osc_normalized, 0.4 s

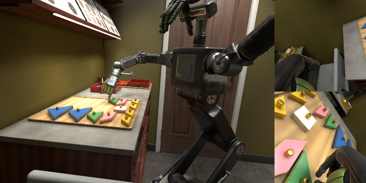R 445 -296 910, 22 -13 -97, 50 87 0, 0, tips 12 37 123, 16 57 125, 6 43 73, -10 40 65, -21 39 59. L 343 254 1275, 0 0 -100, -100 0 0, 96, tips 15 12 123, 21 -106 124, 4 -106 125, -13 -107 122, -28 -104 102. Base. Camera 705 789 1196, -38 -90 -22, -93 38 4

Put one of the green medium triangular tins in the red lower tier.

[-0.078, -0.016, 0.034, 0.000, 0.000, 0.000, 0.70, 0.003, -0.009, 0.004, 0.000, 0.000, 0.000, 0.000, 0.000, 0.000, 0.000, 0.000, 0.000, 0.003, -0.002, 0.006, 0.000, 0.000, 0.000, 0.000, 0.000, 0.000, -1.00, 0.000, 0.000, 0.000, 0.000, 0.000, 0.000, 0.000, 0.000, 0.000, 0.000, 0.000, 0.000, 0.000, 0.000, 0.000, 0.000, 0.000, 0.000]
